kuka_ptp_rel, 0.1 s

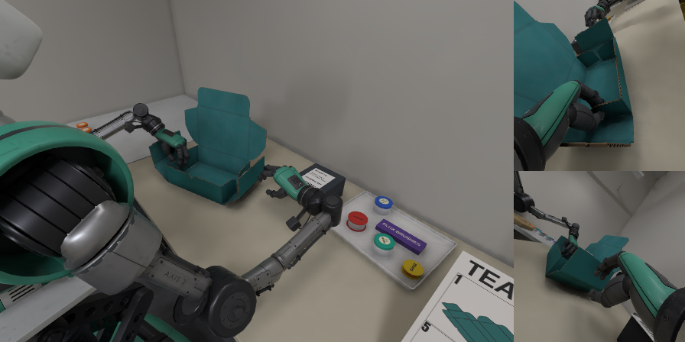R joints 26 29 7 72 114 -86 -86, 522 -249 83, 25 75 -62, 19 59 79, 28, tips 15 25 125, 23 69 126, 6 69 126, -10 40 66, -21 39 60. L joints 40 28 -25 88 75 -82 -44, 514 115 41, -11 -15 -98, -32 94 -11, 0, tips 13 -43 121, 24 -51 123, 6 -56 124, -11 -43 56, -22 -42 51. Torso joints 221. Base. Camera -36 -558 576, 70 43 -57, 51 -86 -2

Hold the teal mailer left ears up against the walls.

R: GRIP(28.2)
L: PTP_REL {A1 0.43, A2 -0.23, A3 -0.10, A4 -0.73, A5 0.26, A6 -0.50, A7 0.15}
